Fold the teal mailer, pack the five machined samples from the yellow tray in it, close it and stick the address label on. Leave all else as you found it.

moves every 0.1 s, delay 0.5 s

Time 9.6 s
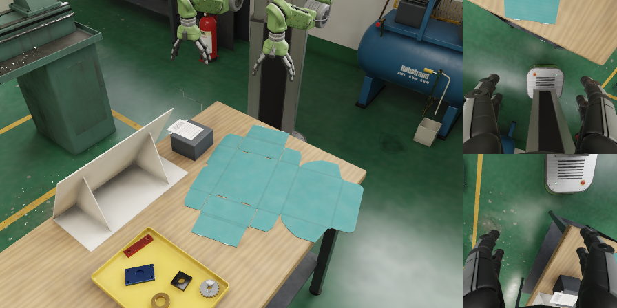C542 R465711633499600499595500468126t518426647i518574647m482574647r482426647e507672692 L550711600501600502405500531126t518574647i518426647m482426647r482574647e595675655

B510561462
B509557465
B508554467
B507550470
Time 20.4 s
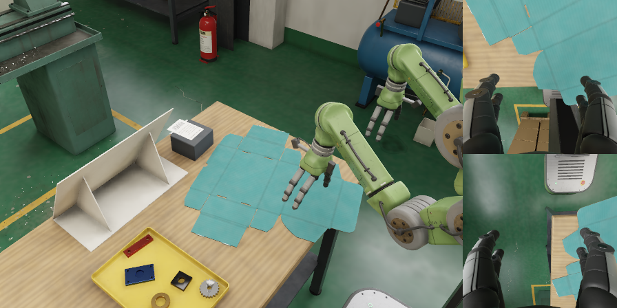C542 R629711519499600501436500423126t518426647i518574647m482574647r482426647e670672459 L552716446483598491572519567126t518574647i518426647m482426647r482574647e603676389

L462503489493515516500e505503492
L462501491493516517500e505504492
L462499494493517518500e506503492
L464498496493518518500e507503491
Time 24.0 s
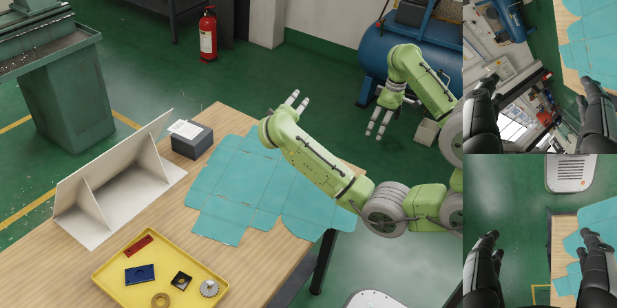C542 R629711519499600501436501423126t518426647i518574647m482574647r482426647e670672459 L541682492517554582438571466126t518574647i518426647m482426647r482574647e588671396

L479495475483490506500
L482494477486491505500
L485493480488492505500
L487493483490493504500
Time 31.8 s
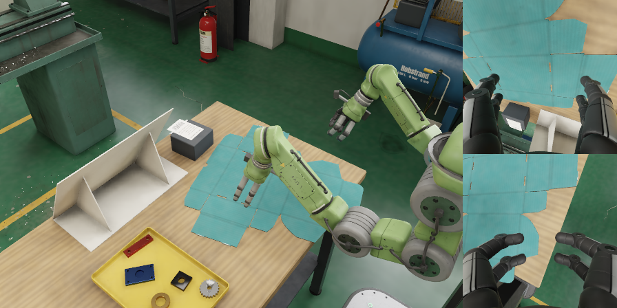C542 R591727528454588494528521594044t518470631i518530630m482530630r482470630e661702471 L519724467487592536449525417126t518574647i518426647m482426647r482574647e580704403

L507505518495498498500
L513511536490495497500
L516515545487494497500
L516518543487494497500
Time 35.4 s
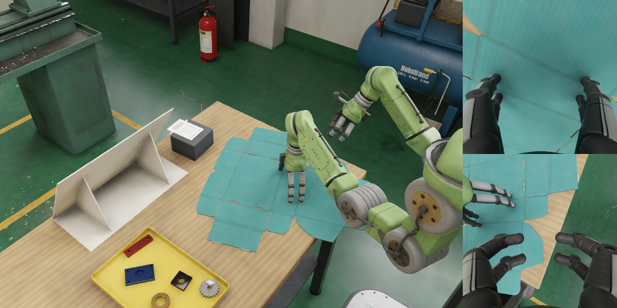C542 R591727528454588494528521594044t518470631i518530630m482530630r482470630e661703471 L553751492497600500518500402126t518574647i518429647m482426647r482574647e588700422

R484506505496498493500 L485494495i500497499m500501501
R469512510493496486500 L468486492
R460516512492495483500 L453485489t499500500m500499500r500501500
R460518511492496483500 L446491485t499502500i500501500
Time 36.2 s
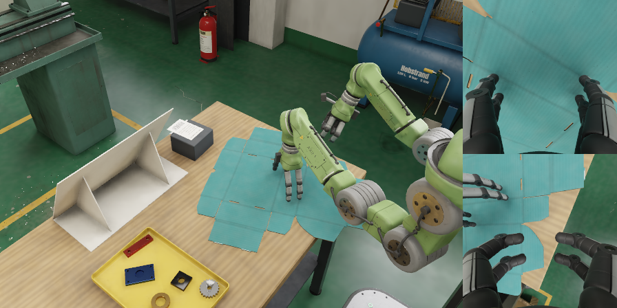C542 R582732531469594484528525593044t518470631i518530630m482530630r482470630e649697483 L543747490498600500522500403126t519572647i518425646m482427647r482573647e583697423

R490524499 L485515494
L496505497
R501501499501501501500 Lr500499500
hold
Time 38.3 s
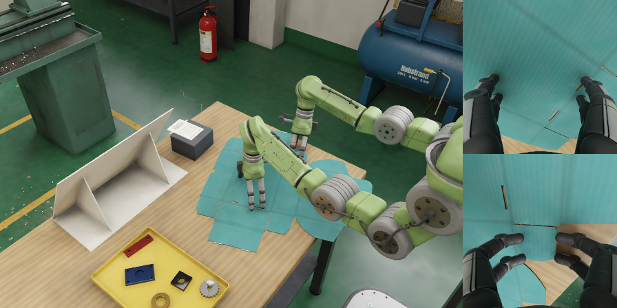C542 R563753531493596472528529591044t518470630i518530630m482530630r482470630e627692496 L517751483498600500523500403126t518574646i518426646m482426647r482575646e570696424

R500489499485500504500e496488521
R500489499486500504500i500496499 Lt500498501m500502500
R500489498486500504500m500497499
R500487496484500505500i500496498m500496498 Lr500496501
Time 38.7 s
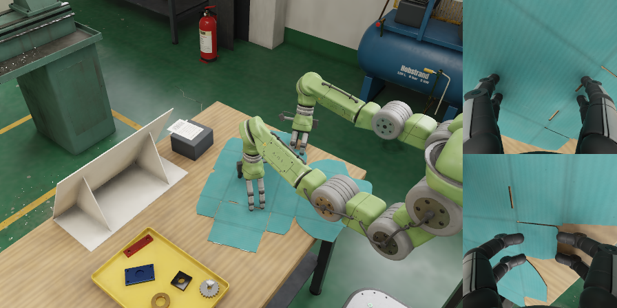C542 R563750530489590457526545586046t518470630i518532632m482532632r482470630e626688502 L517751483498600500523500403126t518575646i518426646m482426647r482575646e570696424

R500486494483500505500 Lt500498501
R500490495i500499499m500500499 Lm500501501
R500496494499500501500i500501500 Li500500501
R498500489505500499500
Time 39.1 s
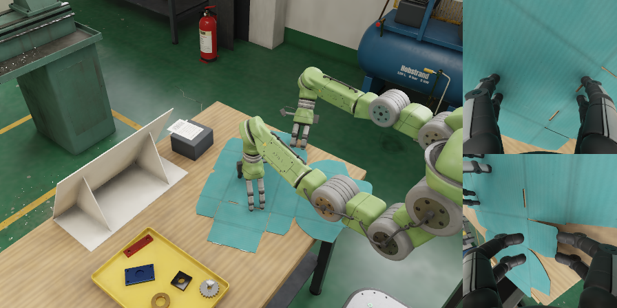C542 R563745530484578439523563574045t518470630i518532632m482531632r482470630e624683510 L517751483498600500523500403126t518575646i518427647m482426647r482575647e570696424

R496499484507500498500
R495497482508500498500
R496497484507500498500
R498498490 Li500500499
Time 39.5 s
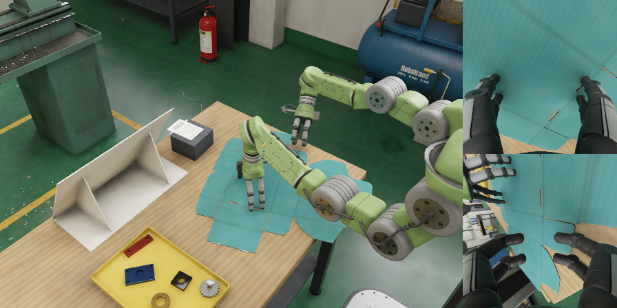C542 R562741528480565427520576562042t518470630i518528630m482528630r482470630e623678515 L517751483498600499523500403126t518574647i518427647m482426646r482575646e570696424

hold
R501500499
R501500499 Lt501498501
Lr500496502
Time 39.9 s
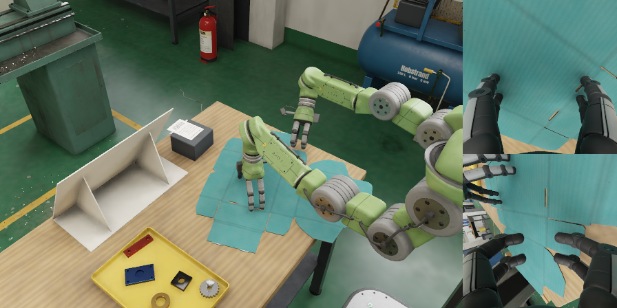C542 R561741524482572433521570568043t518470630i518529630m482529630r482470630e625680508 L517751483498600500523500403126t518574647i518426647m482426647r482574646e570696424

R501500500502500499500
R504502509509500497500e501508496 L502504500e500501501
R507504519517500495500 L502505500
R507507522522500494500 L503506499
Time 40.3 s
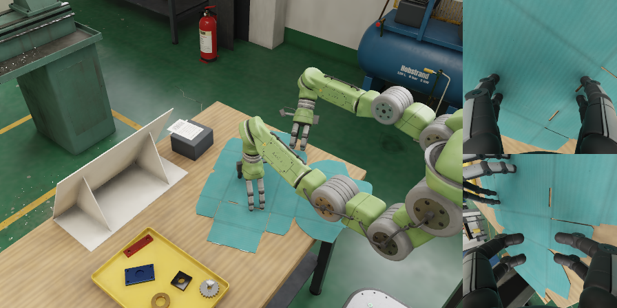C542 R560741521482574435522567571043t518470630i518529630m482529630r482470630e625681505 L517751483498600499523500403126t518574647i518426646m482426647r482574646e570696424

R506512518523500493500 L503507499
R504525510520500494500 L502508499m500501500
R502533503515500495500
R500525497509500497500 L502508498t500497500
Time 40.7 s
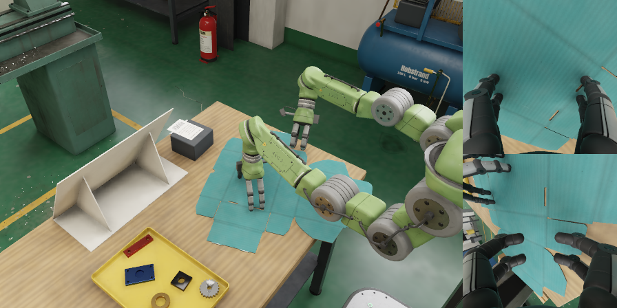C542 R562742524484579441524561576043t518470630i518529630m482529630r482470630e626682504 L517751483498600499522500403126t519574647i518426646m482426647r482574647e569696424

R498510494
R497502492i500501501m500501501 Lm500501501r500495501
R498501491499500500500 L502508499t499497501
R499497494494500502500 Li500501501
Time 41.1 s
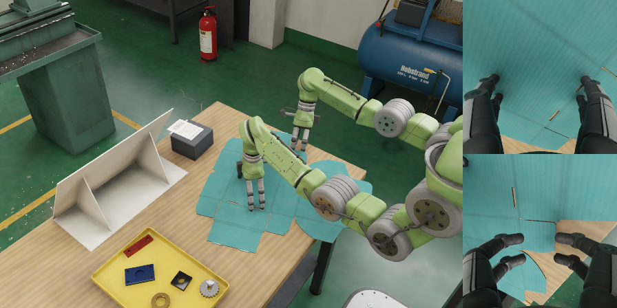C542 R564751531492594468528533590043t518470630i518529630m482529630r482470630e627691498 L517751483498600499522500403126t519574647i518426646m482426646r482574647e569696424

R499494496488500503500m500500501
R500491498484500504500m500498500
R500489499483500505500 Lt500497502r500495502
R500490499484500505500i500495499m500496499
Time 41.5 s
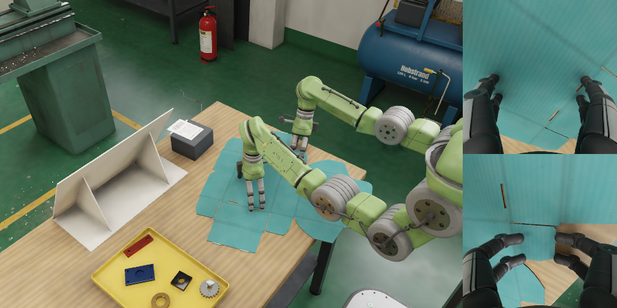C542 R563752529493596472529529591045t518470630i518531630m482531630r482470630e627692495 L517751483498600499522500403126t519574646i518426646m482426646r482574646e569696424

R500490499485500505500m500495499
R499491499485500505500i500494499m500494499 Lt500496502r500495503
R499490498484500505500i500494499
R498486496483500505500i500494499m500494499
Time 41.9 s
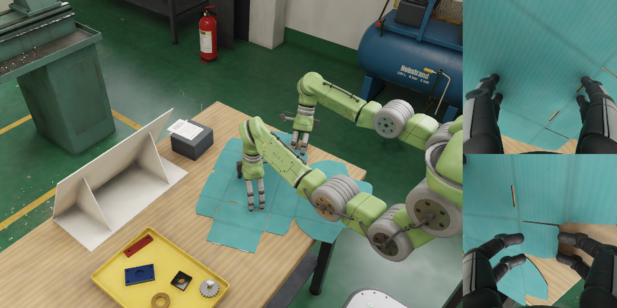C542 R563749529488588455527547584048t518470630i518534631m482533632r482470630e626688501 L517751483498600500522500403126t518575646i518426647m482426647r482575646e569696424

R497483493483500505500i500494500 Lr500494502
R496489492
R496497490498500501500 Lt500495501
R494501485504499499500
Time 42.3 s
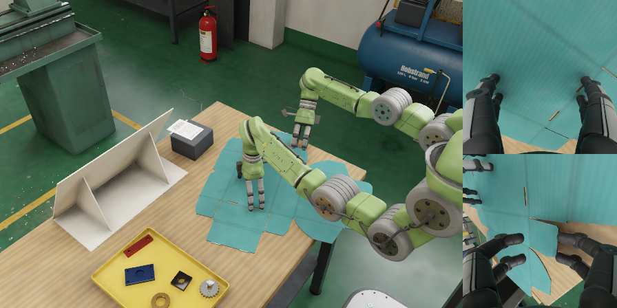C542 R564745529483576438523565573045t518470630i518532631m482531631r482470630e625682510 L517751483498600500522500403126t518575647i518426647m482426647r482575647e569696424

R493501479505499498500i500500502m500501501
R493501476506499498500i500502502m500503501
R496498482506500499500i500503500m500503501 Lt501496502
R498499489i500503500 Lm500501500
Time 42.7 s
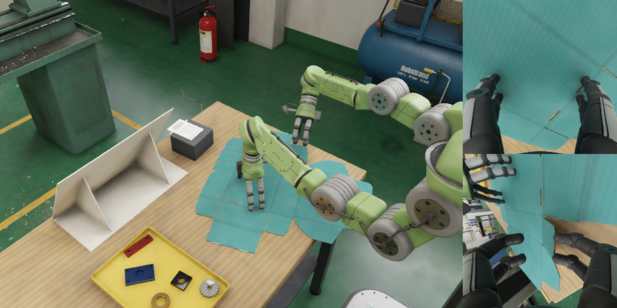C542 R563740528480567428521574564040t518470630i518527629m482526629r482470630e624679513 L517751483498600499522500403126t518575647i518426647m482426647r482574647e569696424

R499499496501500499500
Rm500501500
Ri500501500 Li500501500
R501500502501500500500
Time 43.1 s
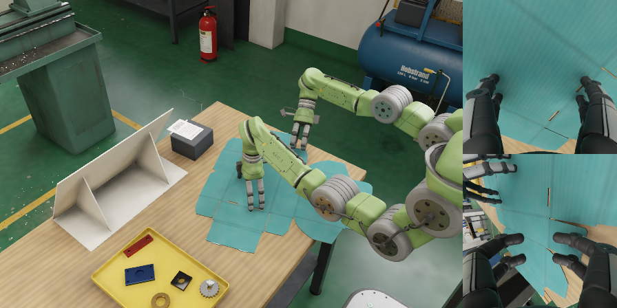C542 R561741520482573435522568570041t518470630i518527631m482528630r482470630e626681505 L517751483498600499522500403126t518574646i518426647m482426647r482574647e569696424

R505501514509500497500e502507499 Le501503499
R510503526517501495500 Lr500495502
R511508527522501493500 Lm500501501
R509514521522501493500
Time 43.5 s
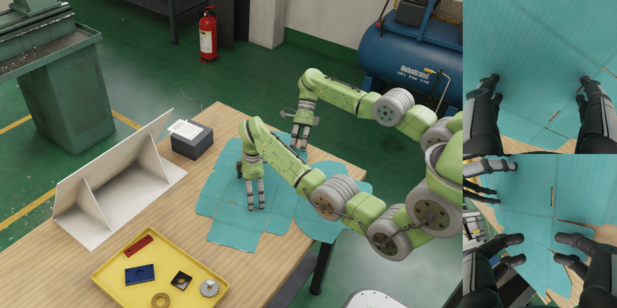C542 R560741520482574435523567571043t518470630i518529631m482530631r482470630e626681504 L517751483498600499522500403126t518574647i518426647m482426646r482574647e569696424

R505525510519500494500
R501532501515500495500
R498524493509500497500
R495510490
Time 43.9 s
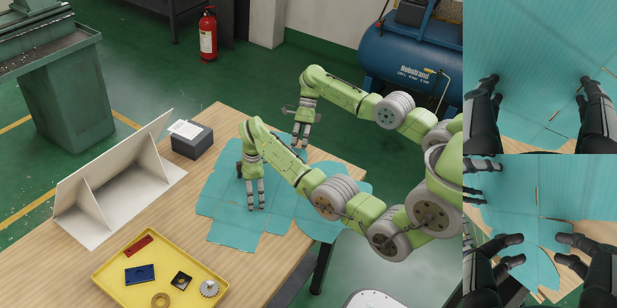C542 R564742528486586451527551582044t518470630i518530631m482530631r482470630e627685502 L517751483498600499522500403126t518574647i518426646m482426646r482574647e569695424

R496501491497500501500 Lt500496501
R497498492492500502500 Lm500502501
R497495493489500503500
R496493493487500504500 Lr500496501
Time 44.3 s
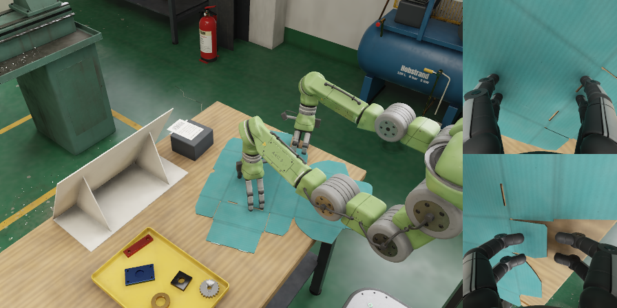C542 R565752531493595470530531590043t518470630i518530630m482530630r482470630e628693496 L517751483498600499522500403126t519574647i518426646m482426647r482574647e569695424

R496489492486500505500 Li500502501
R496487491486500505500 Lm500502500
R497484489487500505500
R497483487489500503500 Lm500502500r500496502
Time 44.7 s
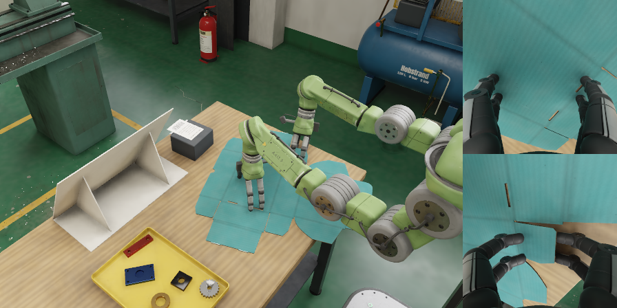C542 R563752527490592463529538588044t518470630i518530630m482530630r482470630e627691497 L517751483498600499522500403126t518574646i518426646m482426647r482574647e569695424

R496485485496500501500
R495489484503500499500 Lm500502501
R497494488504500498500
Ri500499500 Li500502501
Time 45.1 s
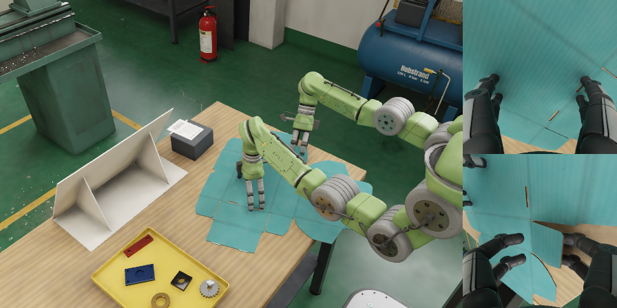C542 R562747524485583446526556579044t518470630i518530631m482530631r482470630e627687501 L517751483498600499522500403126t518574646i518426646m482426646r482574646e569695424

hold
Rm500499500 Lt500496502
hold
hold
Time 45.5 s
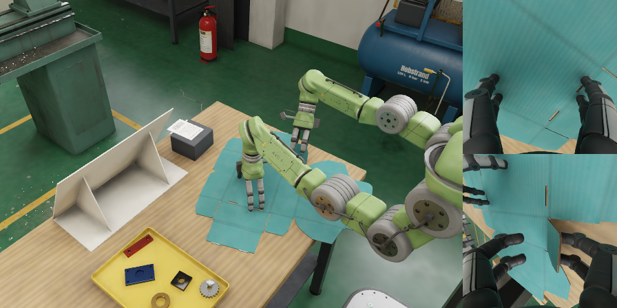C542 R560742518484582446526556578044t518470630i518531631m482530631r482470630e627685498 L517751483498600499522500403126t518574646i518426646m482426646r482574647e569695424

R499500498 Lm500502501
hold
R499500499
hold
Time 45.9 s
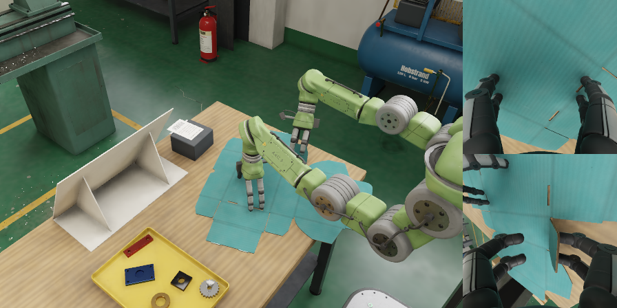C542 R560742518485582445526557578044t518470630i518530631m482530631r482470630e627684498 L517751483498600499522500403126t518574647i518426647m482426646r482574647e569695424

Ri500499500
Rm500499500
R498503495507499497500e498507492 Le501504499
R496508487519498490500e494514477 Le501503499
R494512483527498485500
R494512484529498483500 Li500502501m500502501
R496509489523498487500 Lt501496501
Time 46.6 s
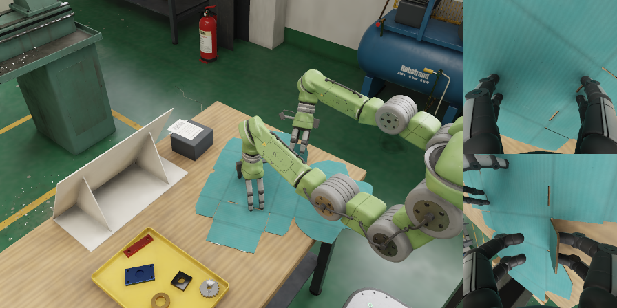C542 R560742518485582445526557578044t518470630i518530631m482530631r482470630e627684498 L517751483498600499522500403126t518574647i518426647m482426646r482574647e569695424

R498504495512499493500
R500501499504500498500
hold
R500500499
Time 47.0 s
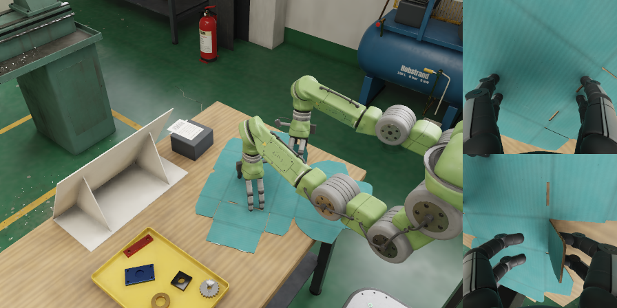C542 R559746514502596474531524592044t518470630i518530631m482530631r482470630e624689487 L517751483498600499522500403126t518574647i518426647m482426646r482574647e569695424

hold
R500500500501500500500t500505500r500505500
R501501501503500499500
R501501502504500499500t500505500m500499500r500505500
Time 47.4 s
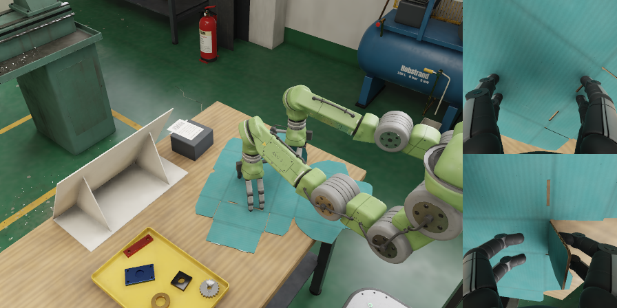C542 R559747513508598484531513594044t518470630i518530631m482530631r482470630e623689484 L517751483498600499522500403126t519574646i518426647m482426646r482574647e569695424

R501502502504500498500m500499500r500505500 Lt500496502i500503501m500503502
R502502503504500498500m500499500r500505500
R501502504504499499500t500501500m500499500r500505500
R501502504504499499500t500502500m500499500r500505500 Lm500503501
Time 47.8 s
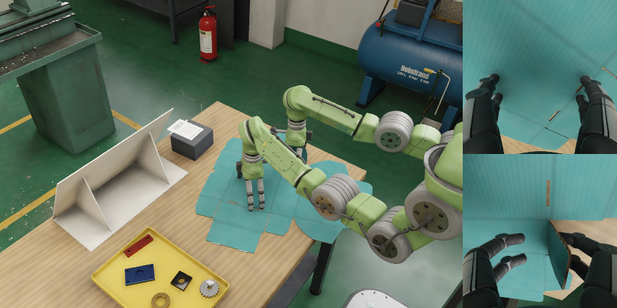C542 R559747513508599486531511594040t518474630i518530631m482530631r482473630e623690484 L517751483498600499522500403126t519574646i518426647m482426647r482574647e569695424

R501502504504500499500r500505500 Lr500496501
R501501503504500499500t500502500r500505500 Lt500497501
Rt500502500m500500499r500505500
Rr500505500
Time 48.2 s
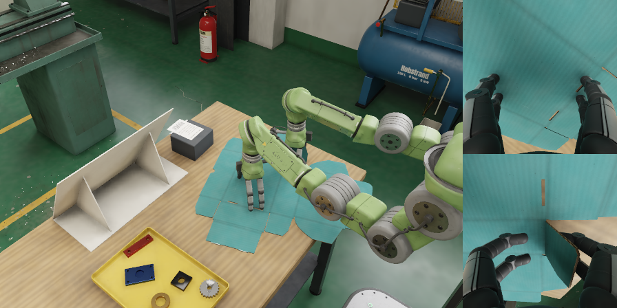C542 R559748515510599492531505595037t518476630i518530631m482530631r482479630e622691483 L517751483498600499522500403126t519574647i518426647m482426647r482574647e569695424

Rt500502500r500505500 Li500502501
Rt500502500r500505500
Rt500502500r500505500 Lm500503500
Rt500502500r500505500 Lr500496502
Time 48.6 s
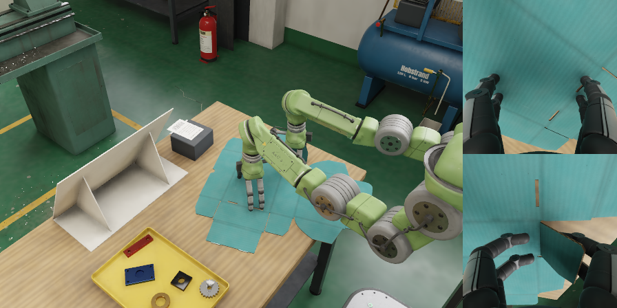C542 R560749516511599496531500595035t518479631i518529631m482530631r482485630e622692482 L517751483498600500522500403126t519574647i518426647m482426647r482574646e569695424

Rt500502500r500505500
Rt500502500r500504500 Lm500502501
Rt500502500
Rt500502500
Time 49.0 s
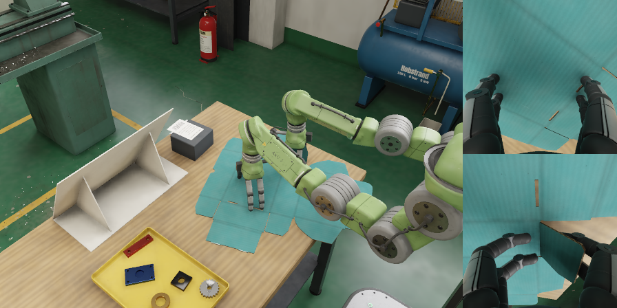C542 R560749516511599496531500595032t518481631i518529631m482531630r482490630e622692482 L517751483498600500522500403126t519574647i518426647m482426647r482574646e569695424

Rt500502500
Rt500502500
Rt500502500
Rt500502500
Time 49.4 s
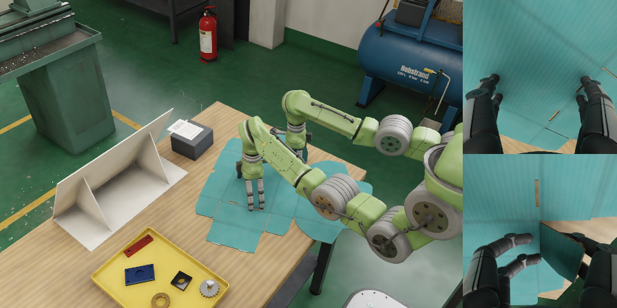C542 R560749516511599496531500595029t518484631i518529631m482531630r482496630e622692482 L517751483498600499522500403126t519574647i518426647m482426646r482574647e569695424

R500499500t500502500
R500496499
R500495499t500502500
Lm500502502
Lt499497501
Rt500501500
Rt500501500
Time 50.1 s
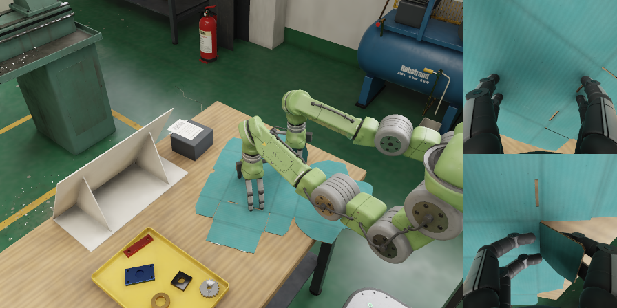C542 R560749516511599496531500595026t518487631i518529631m482531630r482496630e622691482 L517751483498600499522500403126t519574647i518426647m482426646r482574647e569695424

Rt500501500
Rt500501500 Lt500497501m500503500
R500499500t500501500
Rt500501500
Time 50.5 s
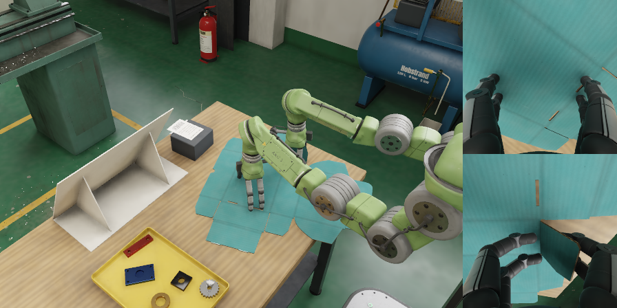C542 R560748516511599496531500595025t518489631i518529631m482531630r482496630e622691482 L517751483498600500523500403126t518574647i518426647m482426647r482574647e569695424

Rt500501500
Rt500501500
Rt500501500 Lt500496502
Rt500501500
Rt500496500i500499500
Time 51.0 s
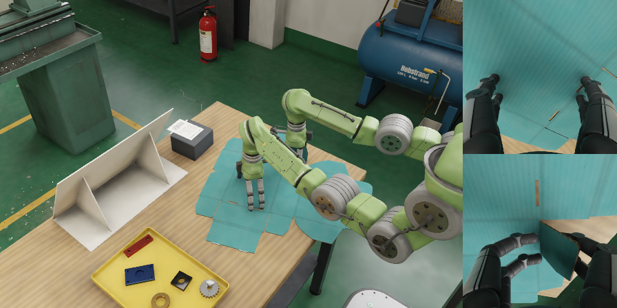C542 R560747516511599496531500595022t518491631i518529631m482531630r482496630e622691482 L517751483498600499523500403126t518574646i518426647m482426646r482574647e569695424

Rt500500498i500492497m500492498r500507496 Li500502500
Rt500506494i500483493m500483493r500514490
Rt500513491i500477489m500477489r500519485
Rm500482492r500514489 Lt501496501m500502501
Rt500504498i500487494m500487494r500513491 Li500502501
hold
Rt500500501 Lt500497501r500495501
